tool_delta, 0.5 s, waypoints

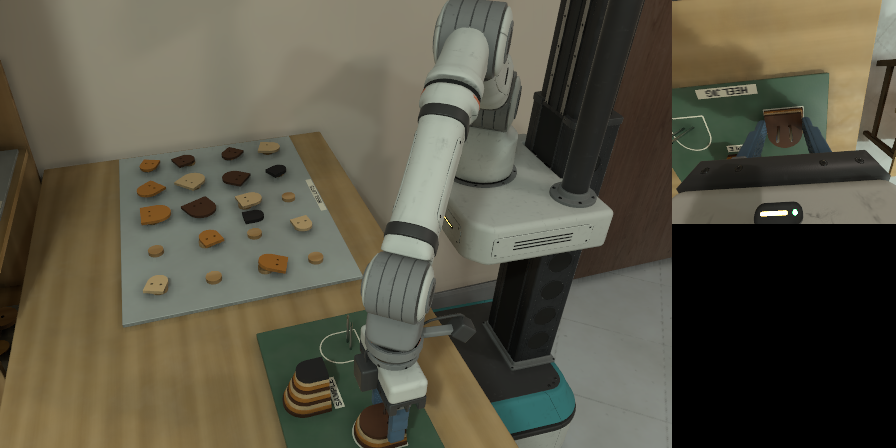R 69 665 497, 0 100 -1, 29 -1 -96, 51. Base. Camera 709, 0 58 81, 100 0 0

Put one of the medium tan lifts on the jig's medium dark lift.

R500500492500501499512 B500500500
